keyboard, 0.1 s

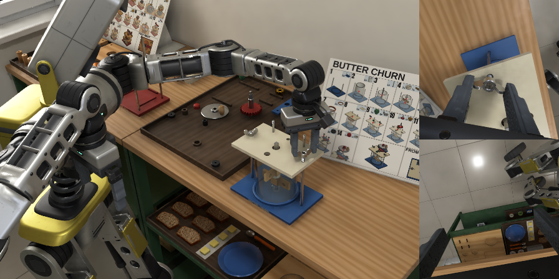R -259 638 747, 0 100 0, -71 0 70, 110. L 183 766 1011, 0 100 0, -98 0 -19, 39. Base. Camera 970, -4 58 81, 100 7 0

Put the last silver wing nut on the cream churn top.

L> f1 x7
